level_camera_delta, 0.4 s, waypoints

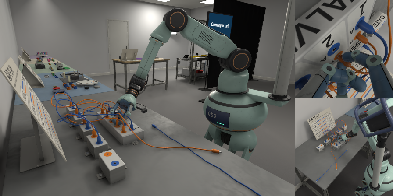R -126 333 706, -31 54 -78, -19 -84 -50, 17, tips 0 28 101, 10 0 141, -11 0 142. Base. Camera 390, 0 30 95, 100 -1 0

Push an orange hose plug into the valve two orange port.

R499500498500500499501t500500500i480495487m520494487 B500500500
